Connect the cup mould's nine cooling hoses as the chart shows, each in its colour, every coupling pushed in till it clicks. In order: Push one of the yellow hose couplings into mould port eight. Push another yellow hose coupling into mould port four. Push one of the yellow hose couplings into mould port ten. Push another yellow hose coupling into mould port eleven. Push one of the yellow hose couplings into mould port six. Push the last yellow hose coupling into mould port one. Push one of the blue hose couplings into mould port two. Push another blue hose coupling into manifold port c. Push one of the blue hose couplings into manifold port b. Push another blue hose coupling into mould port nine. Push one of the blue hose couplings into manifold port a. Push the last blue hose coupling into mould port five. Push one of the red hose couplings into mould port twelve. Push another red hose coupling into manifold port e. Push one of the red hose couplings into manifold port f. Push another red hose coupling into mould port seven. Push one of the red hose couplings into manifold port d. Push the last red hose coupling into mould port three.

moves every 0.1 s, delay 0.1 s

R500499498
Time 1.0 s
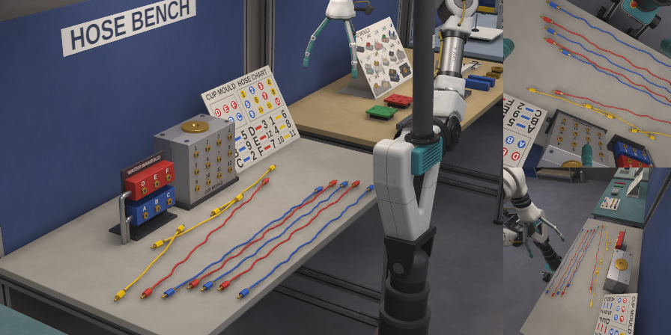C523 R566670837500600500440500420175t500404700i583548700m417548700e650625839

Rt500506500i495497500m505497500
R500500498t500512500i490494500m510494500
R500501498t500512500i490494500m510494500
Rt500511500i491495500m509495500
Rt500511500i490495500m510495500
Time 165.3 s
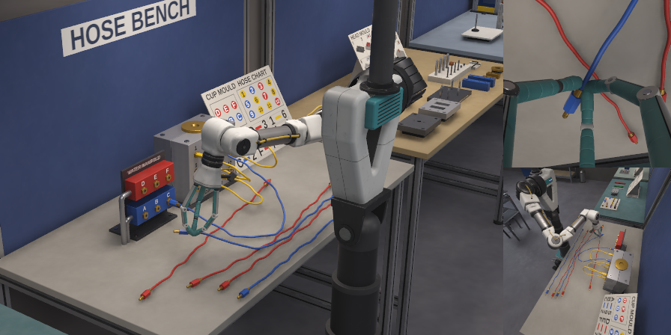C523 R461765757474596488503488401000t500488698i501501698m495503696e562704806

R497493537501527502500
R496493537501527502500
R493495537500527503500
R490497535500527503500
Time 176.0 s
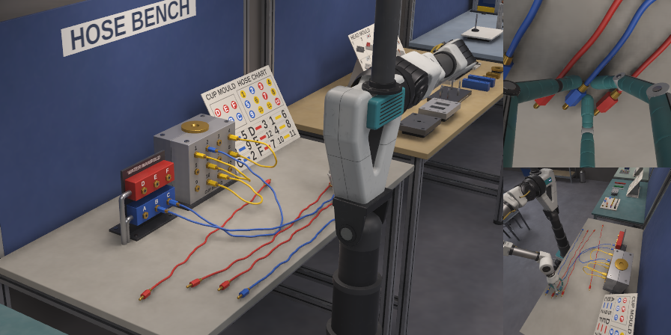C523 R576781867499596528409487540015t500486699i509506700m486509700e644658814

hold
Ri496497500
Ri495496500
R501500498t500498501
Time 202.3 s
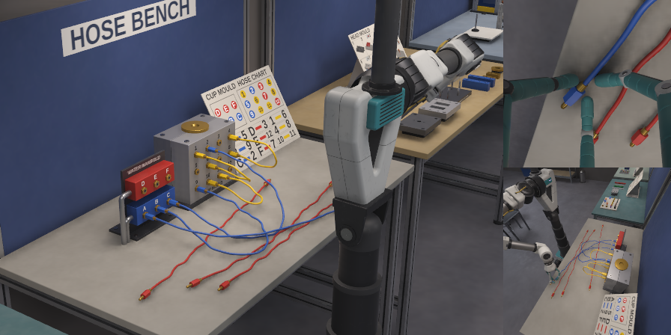C523 R585781843508596527425488565025t500481698i515509698m483510699e649653811

Rt500494502i505503502
Ri505503502m502499500
Rt500495502i506503502
hold
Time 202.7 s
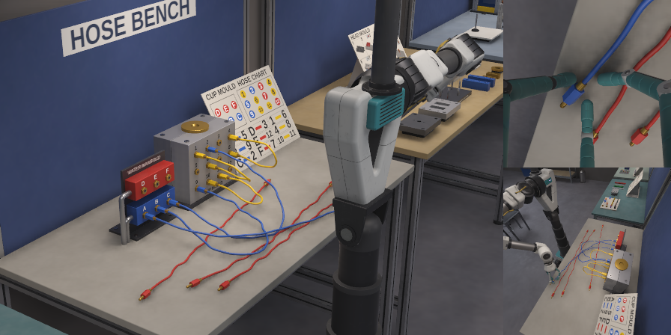C523 R585781843507596527425488565031t500479699i518511699m481511700e649653811

Rt500500501i501500501m503498499
Rt500504501i498498501m505497500
R501502499t500505500i497498501m505497500
Rt500506500i497497500m504497500
Rt500506500i496497500m505497500
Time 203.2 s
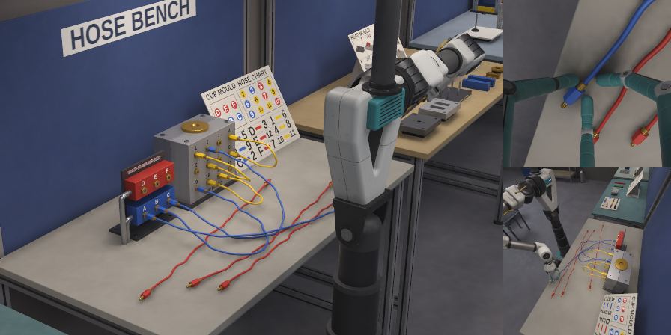C523 R585781843507596527425488565020t500484700i514510699m486508700e649653811

Rt500505500i497497500m505497500
Rt500501500i497497501m501500500
Rt500499500i497497500
Ri496497500
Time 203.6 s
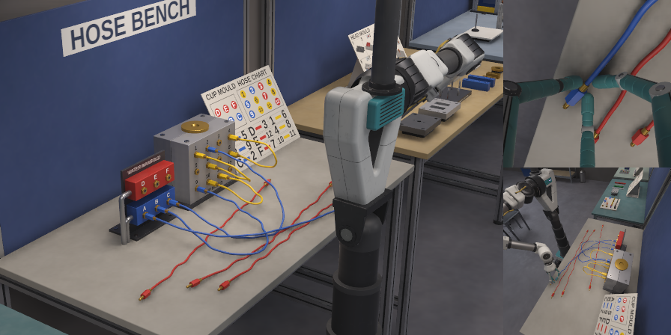C523 R585781843508596527425488565014t500487700i511507699m488508700e649653811

Ri496497500
Ri496497500
Ri496497500
Ri495497499
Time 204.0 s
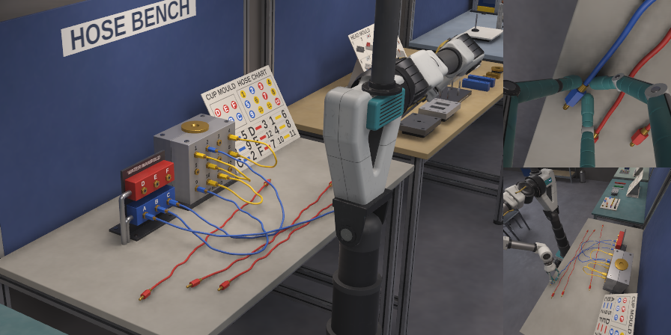C523 R585781843507596527425488565012t500486699i508505700m488508700e649653811

Ri495496499
Ri495496499
hold
Ri495496499
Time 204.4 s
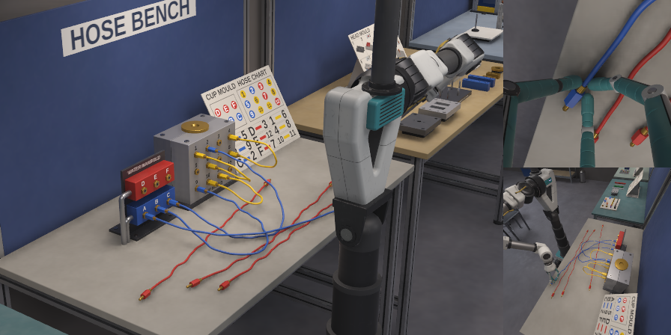C523 R585781843508596527425488565011t500486699i505504700m488508700e649653811

Ri495496499
Ri494496499
Rt500501500i497497499m502498499
Rt500517494i478486488m523486490
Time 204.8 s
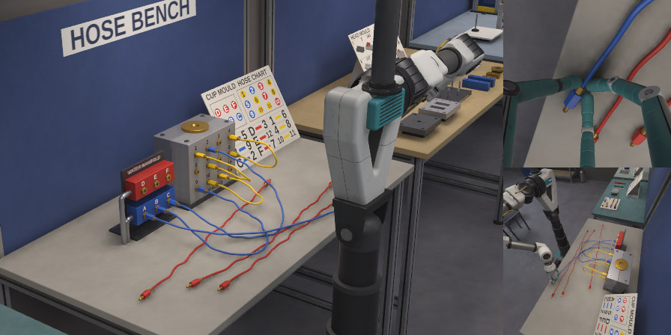C523 R585781843508596527425488565009t500486699i503503701m488508700e649653811

Rt500533485i460475472m541475476
Rt500544477i448469458m549471465
R500501499t500543477m544473467
R500499499m543474469
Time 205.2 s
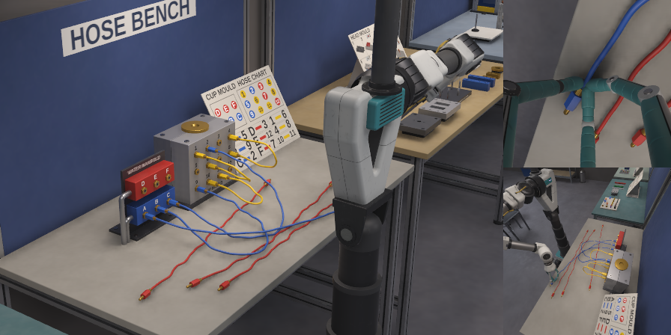C523 R585782843508596527425488565000t500489698i503502699m499502695e649653811

R499488498
R496475497501498500500
R485465489502493496500t500540480i450471463m540476473
R471462480503487492500t500533485i458476472m532480480
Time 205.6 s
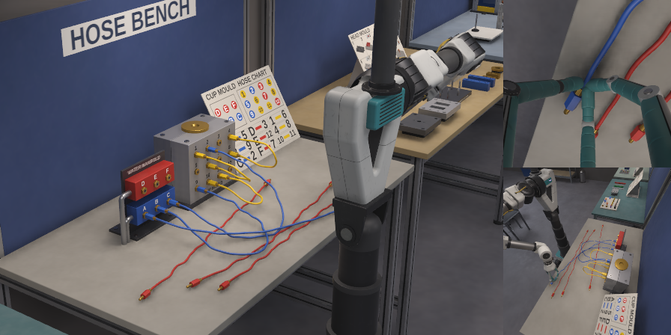C523 R584777843508596528424488563000t500489698i503502700m499502695e650652810

R460468472504483489500t500525490i466481480m523485488
R453475470504480487500t500520493i473484485m517489492
R453482468504479486500
R454486467504479485500t500520492e455534522
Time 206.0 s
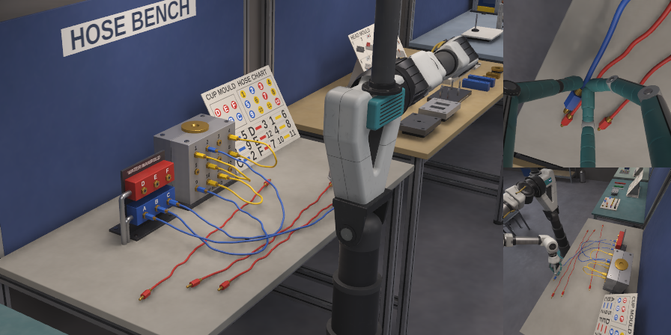C523 R572768835513593533412495547000t500488699i503502700m498503696e643658815

R457487465504479485500
R459488464504479484500
R462488463503478484500
R464489461503478484500
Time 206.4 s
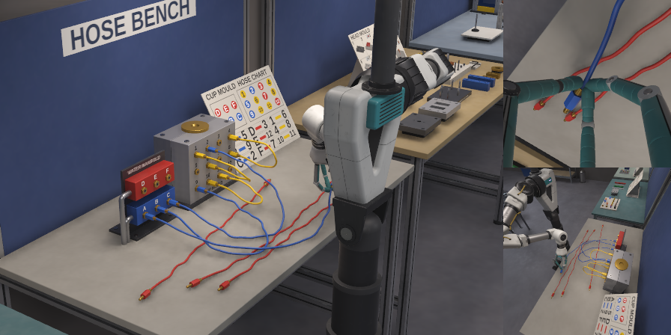C523 R559765825519589540404509526000t500488699i503502700m498503696e627669821

R466489461503479484500
R468489460503479484500e441528507
R469489460503479484500e440525505
R469489461502479484500e435520502
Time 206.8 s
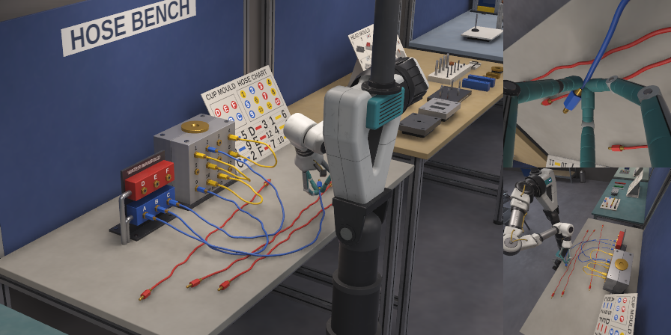C523 R551762816523585547403522508000t500488699i503502700m498503696e614677823

R468490462502480483500e426504505
R467490465502480483500e415487504
R465491468502481482500e408473503
R464490472503481482500e408468497
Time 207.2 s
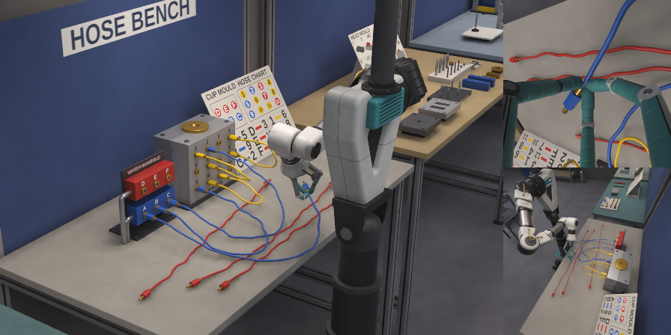C523 R540759804527579555410541485000t500488699i502502700m497503696e584679824

R462490476503482481500t500525490i468481481m523486488e410469489
R460490479503482481500t500524490i469482481m522486488e416472482
R456491482503483480500t500520492i473484485m518489491e419473476
R454492483503483480500t500523491i472483483m522487489e421470470
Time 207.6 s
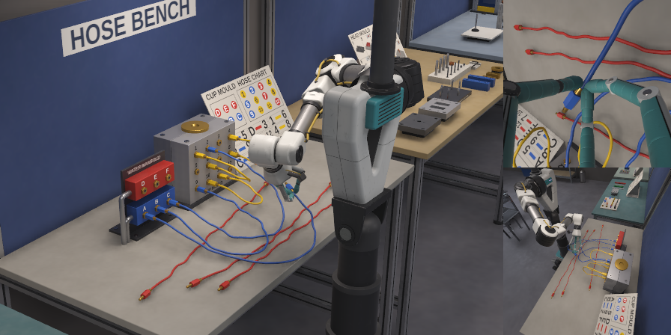C523 R528756798531572563424558471000t500488699i501502700m496503696e557670820

R452493485504484480500t500527489i467480479m527484486e420467462
R450493487504484480500t500531486i462477474m532481482e423464456
R446493491505484480500e432472454
R441494497505483481500t500533485i460476472m534480480
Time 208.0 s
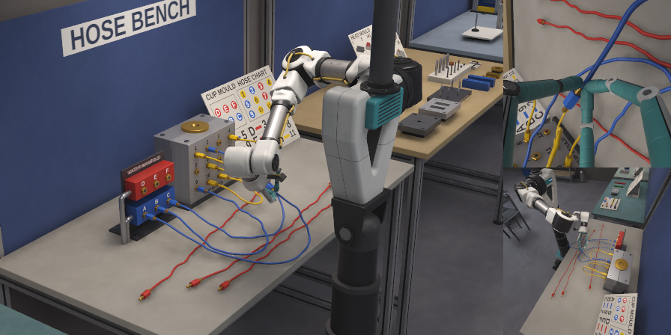C523 R513754795534562571444574462000t500488699i501502699m496502696e532661808

R438496508504483485500t500537482i455473467m539477475
R438499520503483489500t500541478i451471461m543475470
R441501534503484493500t500543477i449470459m545474468
R445503543502485497500e494493494
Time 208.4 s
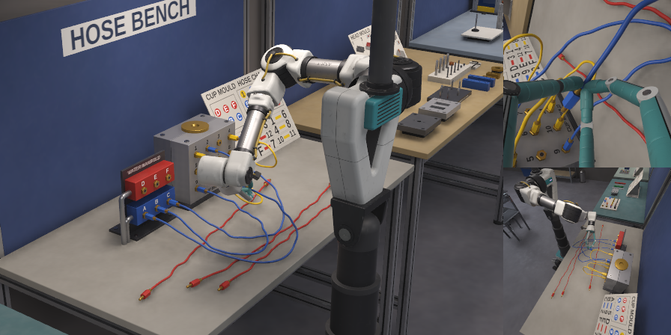C523 R497753799531555578461582458000t500488698i501502699m496502696e523659799

R452504549501488499500e497493498
R459504550501491500500
R469503545501494500500
R478502536
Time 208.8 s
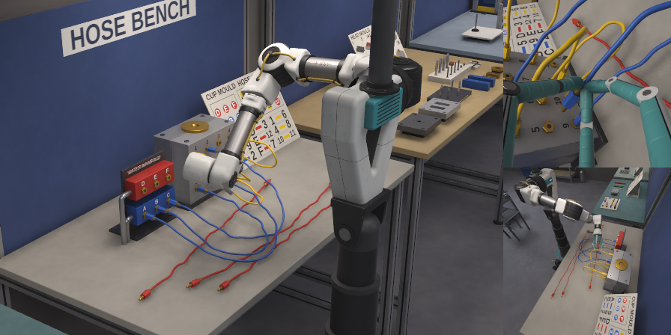C523 R482755813523553582468583455000t500488698i501502699m496502696e521657797

R487500523
R494499512t500536482i456474468m539478476
R498499504t500531486i463477475m532482482
hold
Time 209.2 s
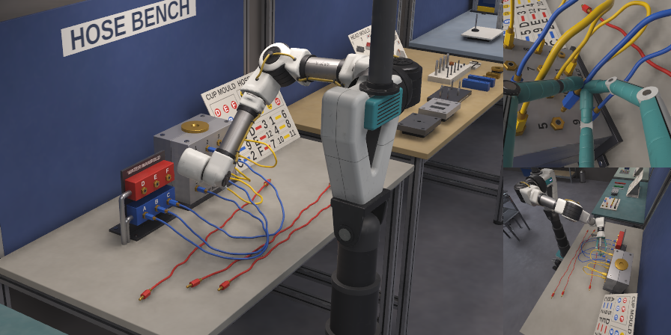C523 R477755821521552583469584455000t500488698i501502699m496502696e522657798

hold
Rt500527489i467480479m528485486
R499499499499500500500t500523491i472482483m523487489
R494500502497500496500t500520493i476485486m519490492
R487501505496501493500t500514495i482488490m513493495
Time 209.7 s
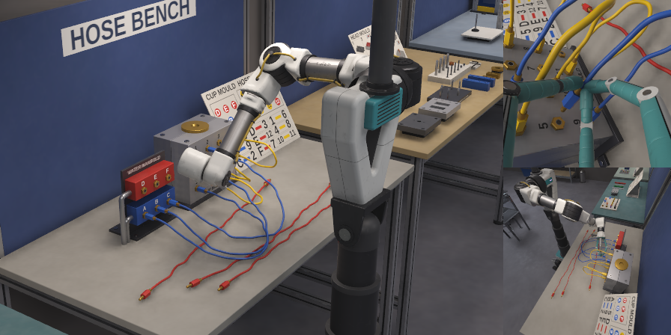C523 R477755822521553582469583454000t500488699i501502699m495502696e522657798

R484501507496501493500t500509497i489492494m506497499
R483500507t500506498i492494496m503499500
R486499507
R488499507
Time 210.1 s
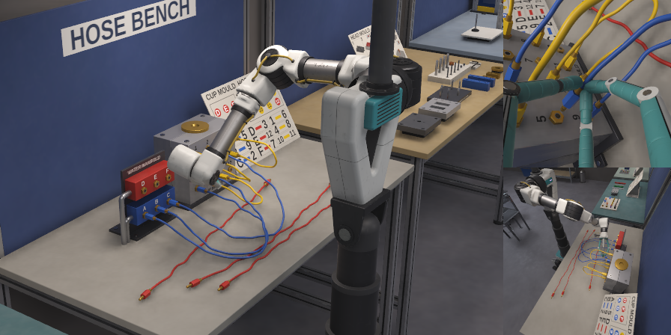C523 R472756824525555580474583451003t500487699i501502699m493503697e520659796

R488499507m506498499
R488499507
R487498507
R487497508
